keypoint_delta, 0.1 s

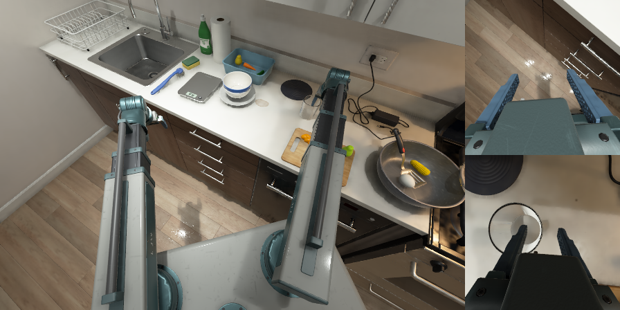R 409 666 717, 15 91 39, 88 6 -48, 50. L -336 664 579, -10 90 42, 97 0 24, 80. Camera 744, 0 83 55, 100 0 0

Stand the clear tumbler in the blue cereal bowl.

R500499500500501500500501501 L500500500500500500500500500
